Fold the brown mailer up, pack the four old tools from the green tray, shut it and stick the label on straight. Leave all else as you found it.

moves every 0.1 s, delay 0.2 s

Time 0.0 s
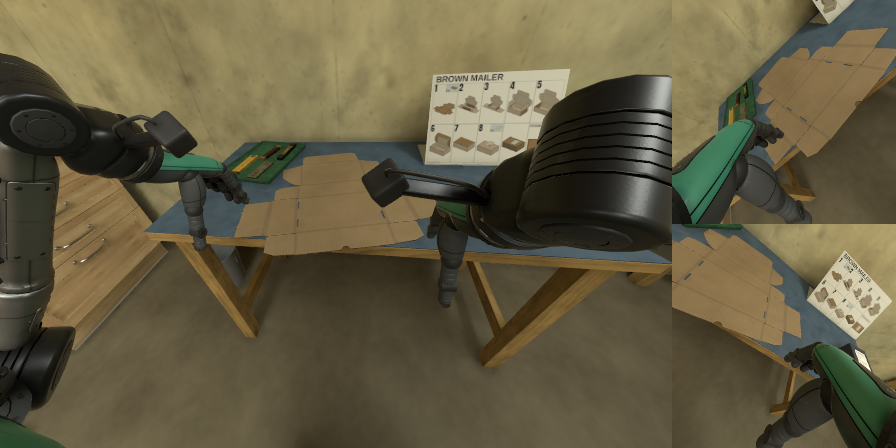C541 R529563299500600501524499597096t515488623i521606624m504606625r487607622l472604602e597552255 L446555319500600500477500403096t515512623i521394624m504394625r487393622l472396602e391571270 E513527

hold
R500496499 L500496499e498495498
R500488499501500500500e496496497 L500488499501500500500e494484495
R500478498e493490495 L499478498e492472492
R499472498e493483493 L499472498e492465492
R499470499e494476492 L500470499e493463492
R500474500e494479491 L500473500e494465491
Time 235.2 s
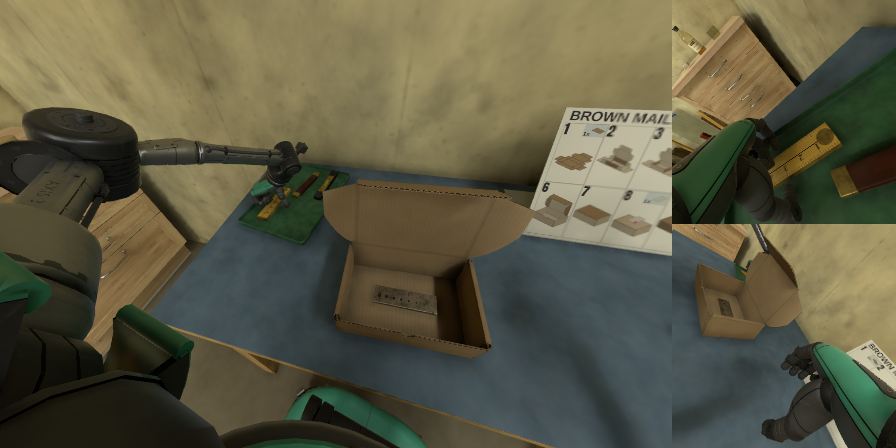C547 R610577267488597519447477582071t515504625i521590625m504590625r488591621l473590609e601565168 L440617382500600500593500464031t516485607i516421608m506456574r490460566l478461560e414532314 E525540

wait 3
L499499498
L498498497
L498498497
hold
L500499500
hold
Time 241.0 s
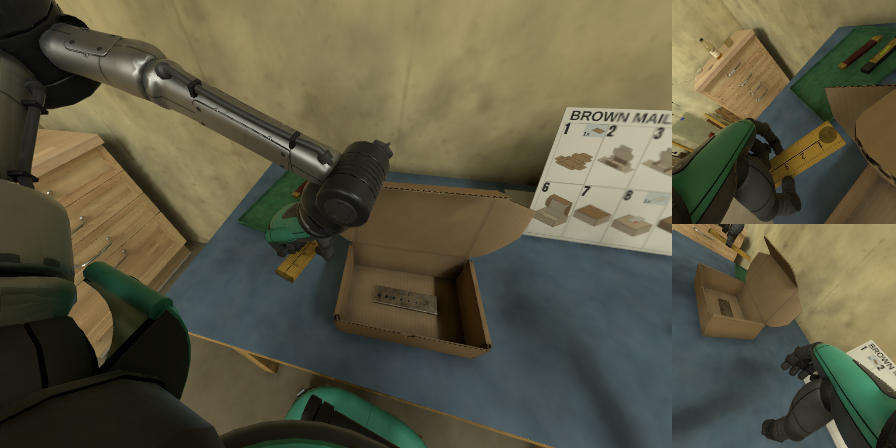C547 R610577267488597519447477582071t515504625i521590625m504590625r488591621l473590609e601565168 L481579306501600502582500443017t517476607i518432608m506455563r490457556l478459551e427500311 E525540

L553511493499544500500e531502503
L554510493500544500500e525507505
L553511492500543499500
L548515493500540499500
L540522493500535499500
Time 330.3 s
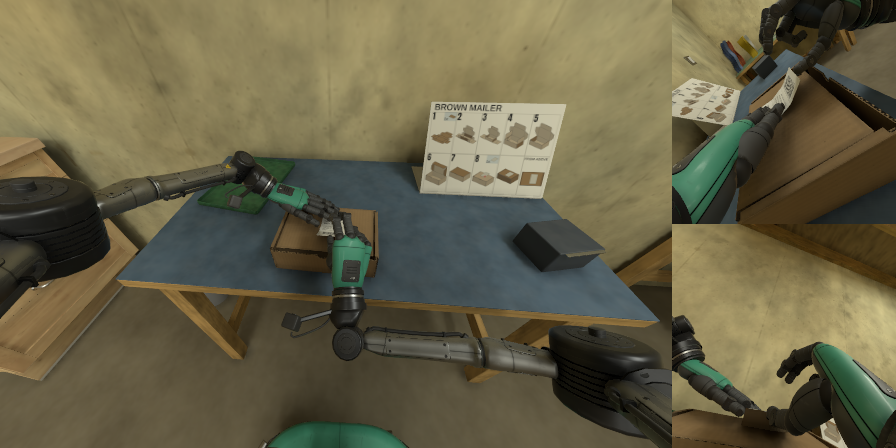C544 R495587334481521596524406525039t516519625i524574625m506573625r490540566l479539559e579583266 L473608361521598499403521509029t556396574i527357597m505346601r482355598l461379588e412543294 E503536

Lm495512512
L499507501i500500501m496512512
hold
Lm496513513r501501502
Li500503503
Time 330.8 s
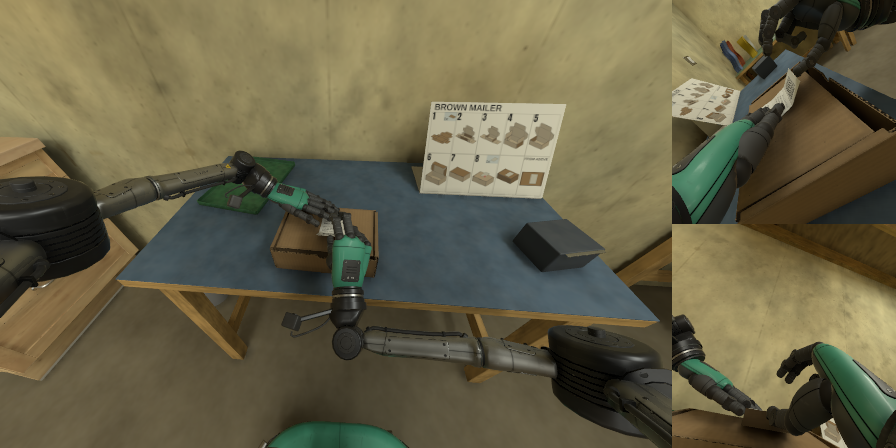C544 R495587335481521596524406525039t516519625i524574625m506573625r490540566l479539559e579583266 L473608361521598499403521509029t556396574i526356597m505346601r483355597l460379588e412543294 E503536

R500499499 Li500504504m495513513
R501496493 Li501503502r500501500
R506491488 Li501500499
R516484487 Li501499498
R529480491498499498500m500501500 Li501500499r500501501
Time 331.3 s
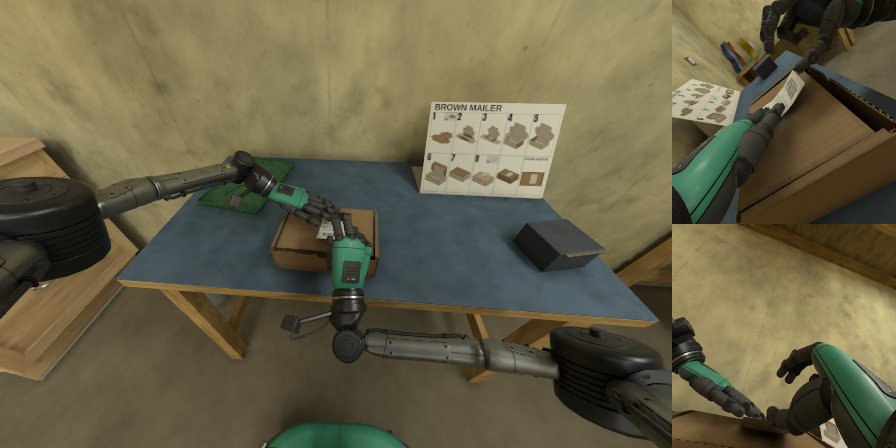C544 R495586333481521596524406525039t516519625i524574625m506573625r490540566l479539559e580583266 L473608361521598499403521510028t556396574i526358598m505346602r483356598l460379588e413543294 E503536

R541484498492497493500e548471487 Li501499499r500502503
R550491505485495488500t499499499i500501500m500501500e558458481 Li500499500m496514513
R557498511480494484500e561447472 Li499500501r500501502
R560502514478493482500i500501500m500502500e557442464 Li499500501r499500500
R561503515477493481500t500499500i500501500
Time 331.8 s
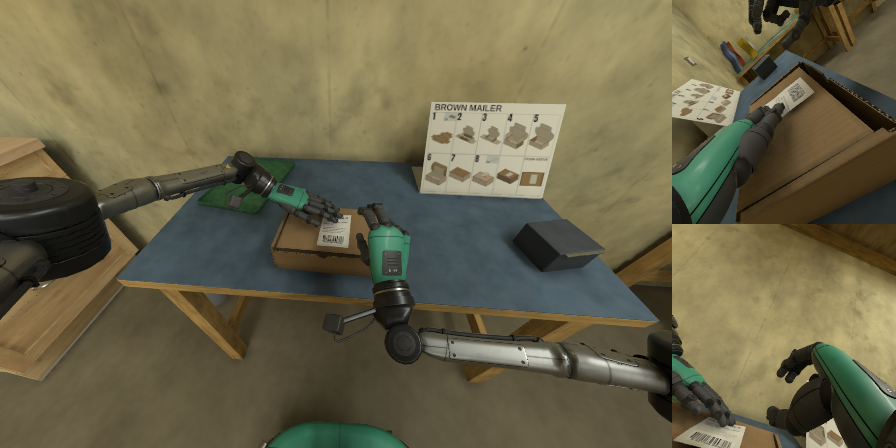C544 R513580330480537591512409540040t515519624i524575625m507574625r490540566l479539559e598573260 L473608361521598499403521510029t556396574i527356596m504346601r483356598l460379588e413543294 E503536

R552503513479494484500
R530500508488496491500 L498507501l500501501
R510501503 Ll500498497
R501501501499500499500 Lm496514513
hold
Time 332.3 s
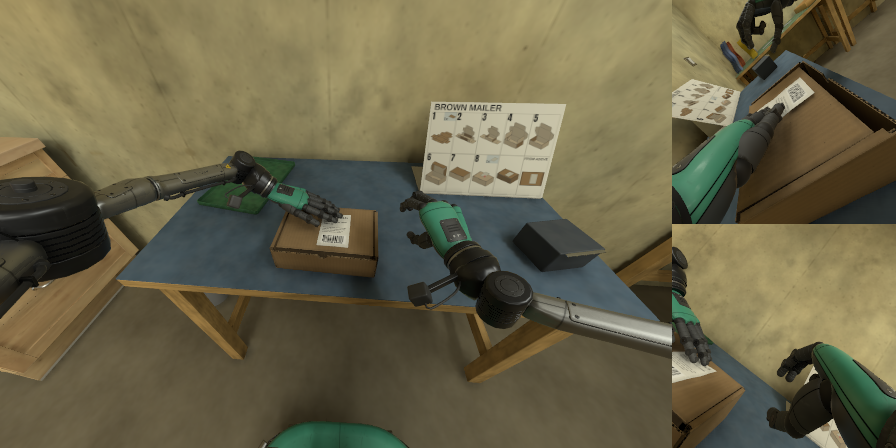C544 R536582335485567573487425565043t515518624i524576625m507576625r490540566l479539559e618549243 L473608361521598499403521510029t556396574i527356597m504346601r482355598l461380589e412543294 E503536

hold
Lm497514514
L498505501
L499503501
L500502497r500500499
L501503493m497513512r500500499
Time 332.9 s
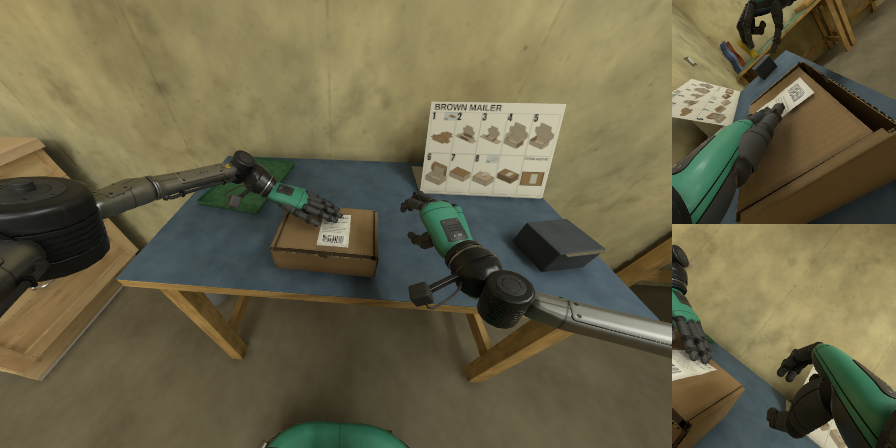C544 R537582335486567573487426566043t515518624i524576625m507576625r490540566l479539559e619548242 L473607361521598499403521510029t556396574i527356597m504346602r482355598l461379588e412543294 E503536

L502505491m498513512
L505505492
L508505493m501511510
L511505494m505511510r500500501
L512505495m506510509
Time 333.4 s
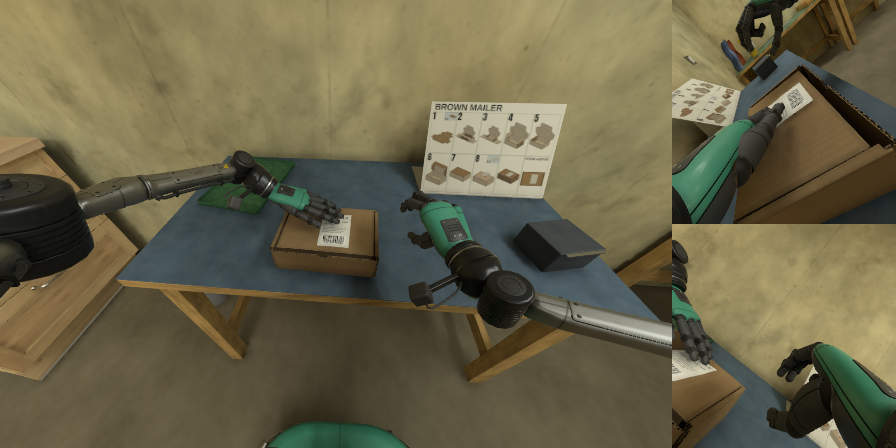C544 R537582335486567573487426566043t515518624i524576625m507576625r490540566l479539559e619548242 L474606358521598499402521508027t556396574i527356597m498350605r482356597l461379588e409541292 E503536

L512504496m507509508
L509505497m505507507
L505505497m505507506
L503504498m505506506r500500499
L502504498m505505505
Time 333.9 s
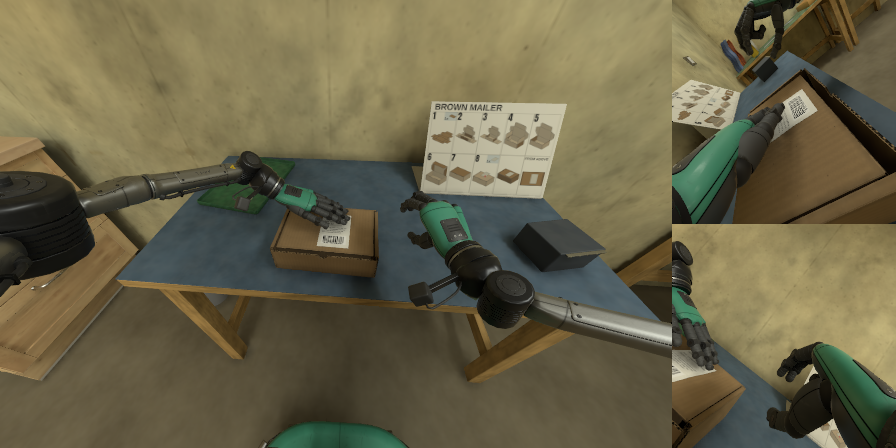C544 R537582335486567573487426566043t515518624i524576625m507576625r490540566l479539559e619548242 L479606357520598499402520508027t556396574i527356597m502351606r482356598l461379588e410541292 E503536

Lm505505504
Lm505504504r500499500
Lm504503503
L498503499m504503503
L491503499
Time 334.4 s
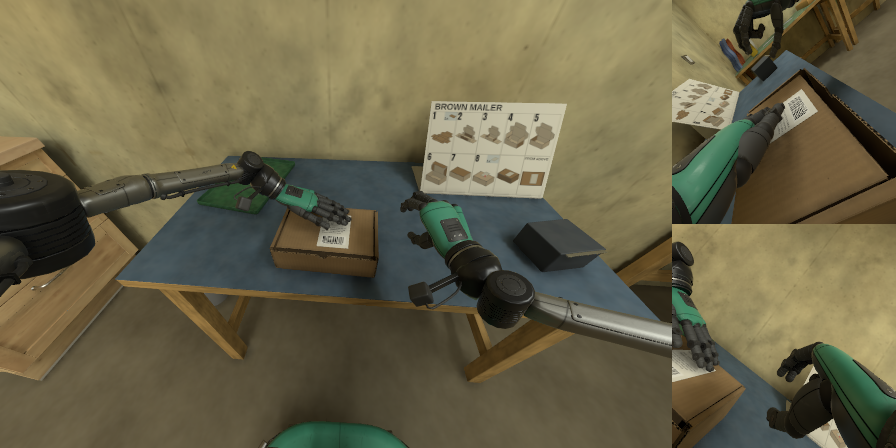C544 R537582335486567573487426566043t515518624i524576625m507576625r490540566l479539559e619548242 L479606357519598499402520508028t556396574i527356597m505349605r482355597l461379588e410540292 E503536

L484502499m503503503
L480502499500502502500
R499500500 L479502498m500504504l500501501
L482502497l499498497
L485502494m499504505
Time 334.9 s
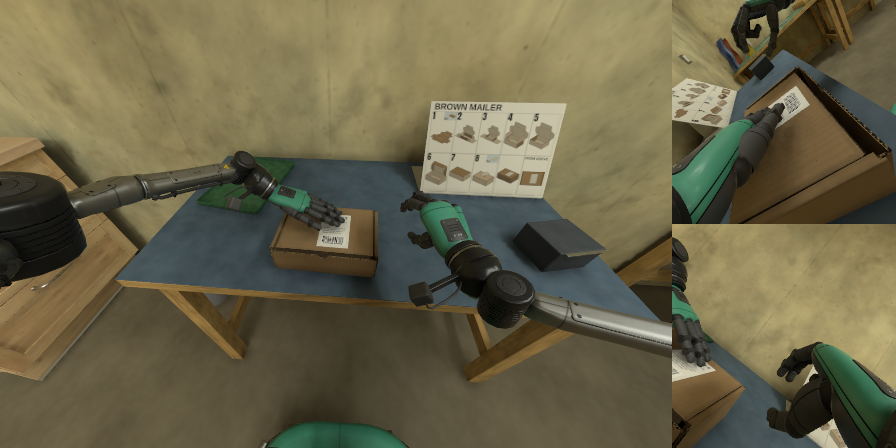C544 R537582335486567573487426566043t515518624i524576625m507576625r490540566l479539559e619548242 L473607356518598499402518509029t556396574i527356597m508347602r482355597l461379588e408540292 E503536

L489502489m498504505
L492502484
L495502481
L497502480
L500503481
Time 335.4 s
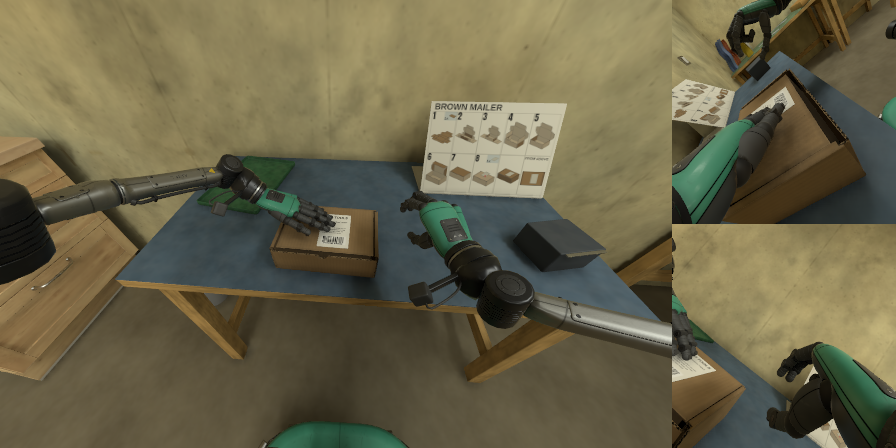C544 R537582335486567573487426566043t515518624i524576625m507576625r490540566l479539559e618548242 L468607352518598499402518509029t556396574i527356597m504346602r482355597l460379588e401539288 E503536

L503503484
L509502488
L514502492
L519503495m502505505
L520503496m502505505
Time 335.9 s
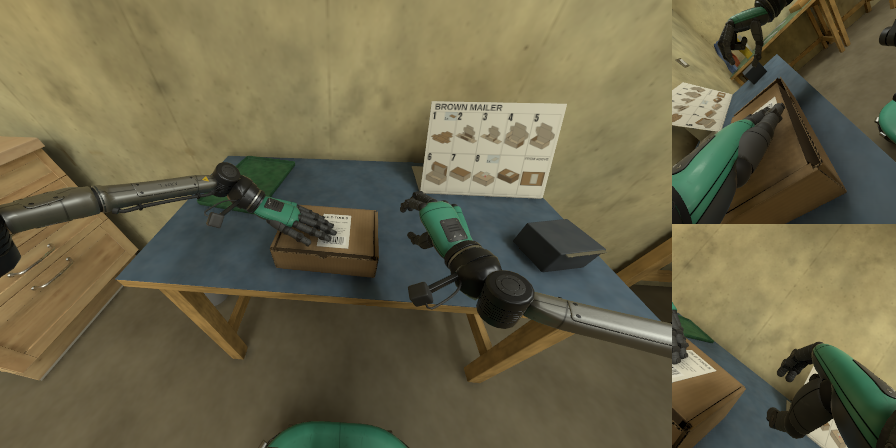C544 R537582335486567573487426566043t515518624i524576625m507576625r490540566l479539559e619548242 L469607344518598499402518509029t556396574i527356597m503347602r482355597l460379588e396538284 E503536

L521503496
L517503497
L511503498m500504504
hold
Lm499504504
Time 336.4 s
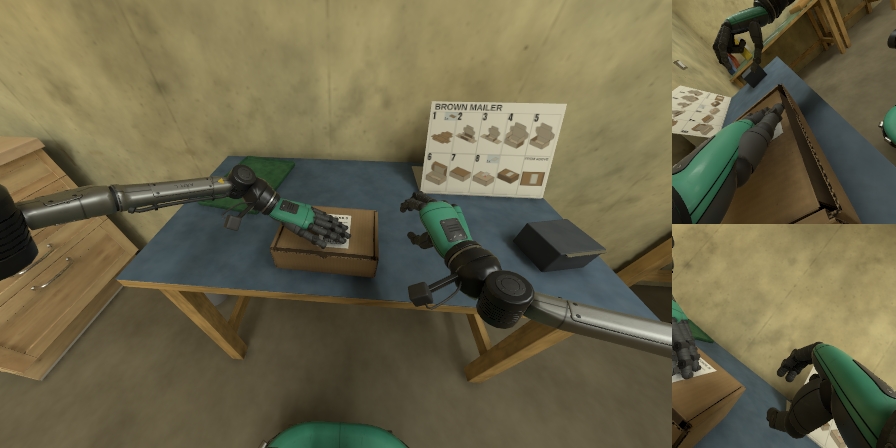C544 R537582335486567573487426566043t515518624i524576625m507576625r490540566l479539559e619548242 L478607343519598498402519510029t556396574i527356597m506347602r482355597l460379588e399538286 E503536

Lm499504505
L500499500500500500500m499505505
L500490500500500502500m499504505l500498497
L498478500
L481472502500497503500m499501501
L459475503500493501500m500497497
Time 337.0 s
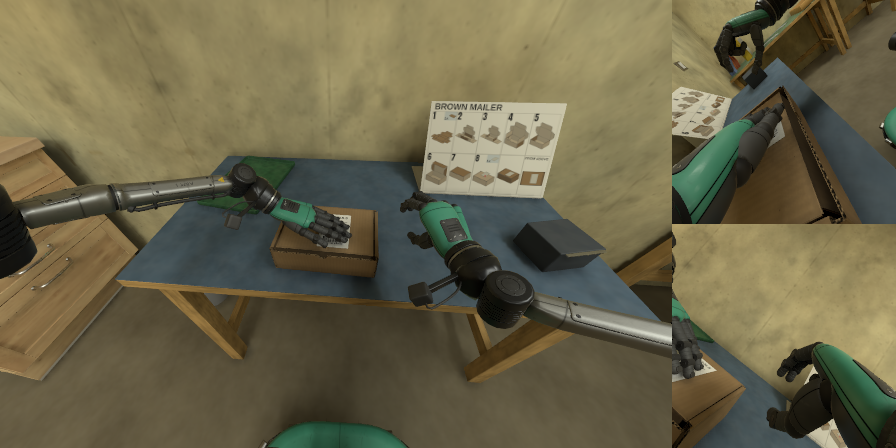C544 R537582335486567573487426566043t515518624i524576625m507576625r490540566l479539559e619548242 L478605342518598498402518510027t556396574i527356597m505350606r482355597l461379588e399538286 E503536

L440481505500489500500m500496496
L432484505500487500500
L429485505500487500500
L428485505500487501500
L428485505499487501500
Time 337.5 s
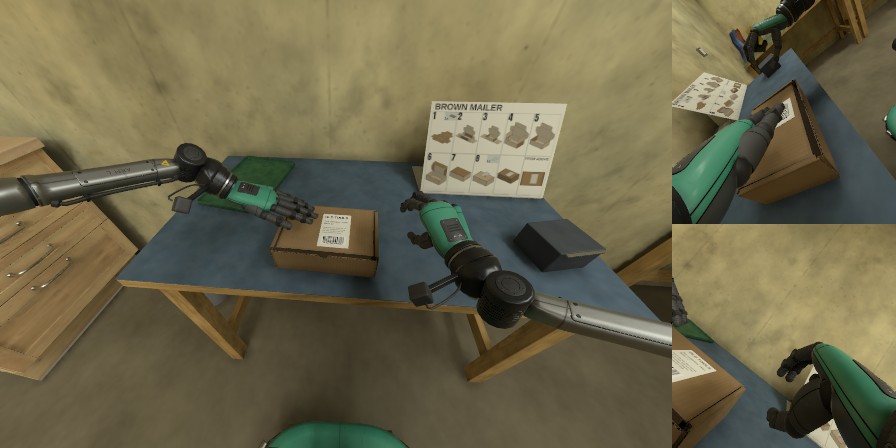C544 R537582335486567573487426566043t515518624i524576625m507576625r490540566l479539559e619548242 L454594345518598502402518494029t556396574i527356597m504347602r482355597l461379588e387532276 E503536

L430485505499487500500
L451490504499491500500
L478496502
hold
hold
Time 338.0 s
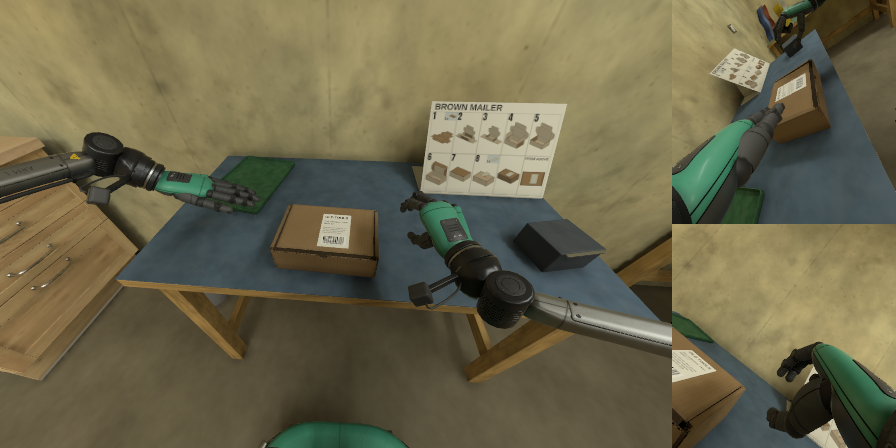C544 R537582335486567573487426566043t515518624i524576625m507576625r490540566l479539559e619548242 L424588347518598505405518476029t556396574i527356597m504347602r482355597l461379588e377532263 E503536

hold
hold
hold
hold
hold
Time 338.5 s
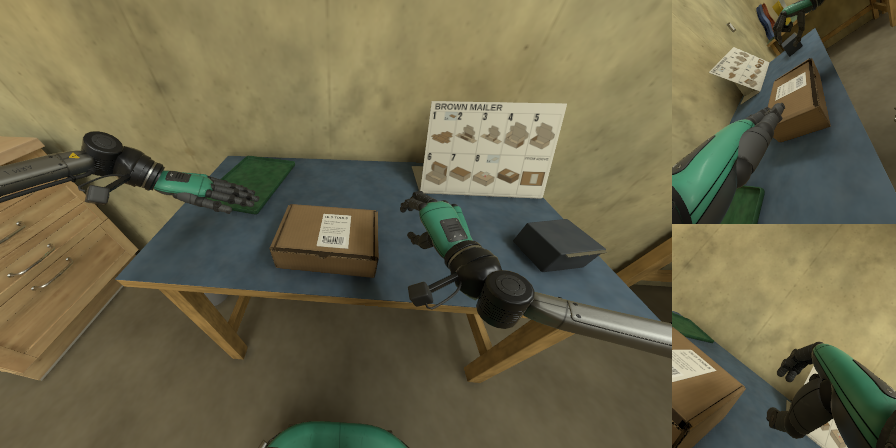C544 R537582335486567573487426566043t515518624i524576625m507576625r490540566l479539559e619548242 L424588347517598504405517476029t556396574i527356597m504347602r482355597l461379588e376532263 E503536

hold
hold
hold
hold
hold
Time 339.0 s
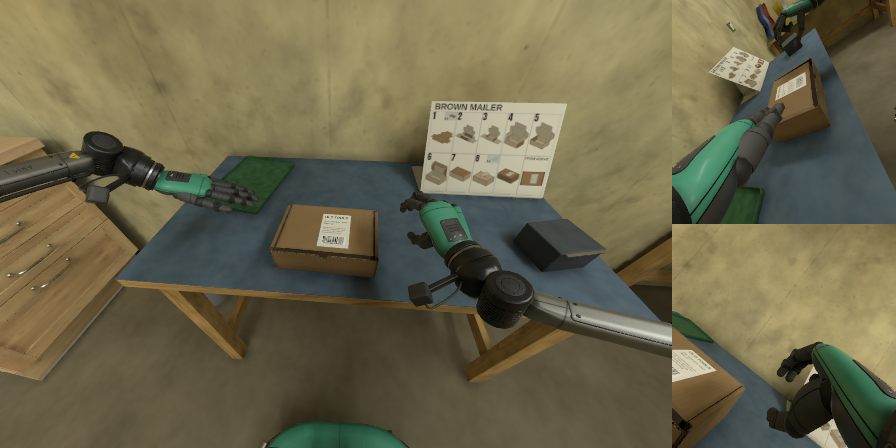C544 R537582335486567573487426566043t515518624i524576625m507576625r490540566l479539559e619548242 L424588347517598504405517476029t556396574i527356597m504347602r482355597l461379588e376532263 E503536

hold
hold
hold
hold
hold
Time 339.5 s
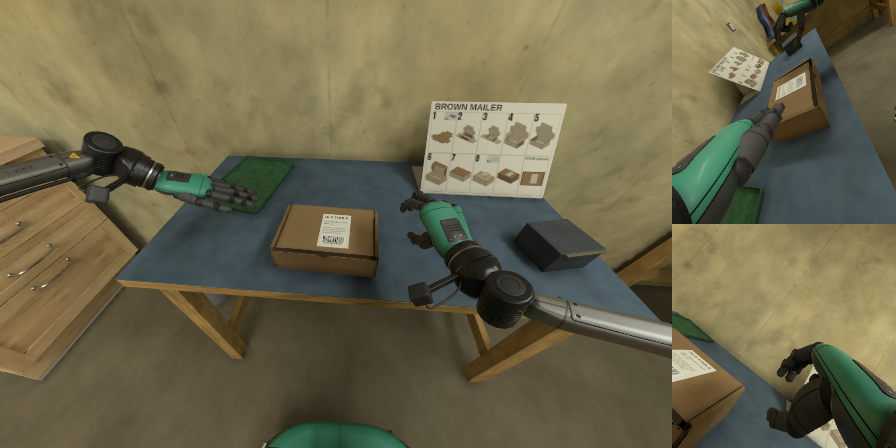C544 R537582335486567573487426566043t515518624i524576625m507576625r490540566l479539559e619548242 L424588347517598504405517476029t556396574i527356597m504347602r482355597l461379588e376532263 E503536

done
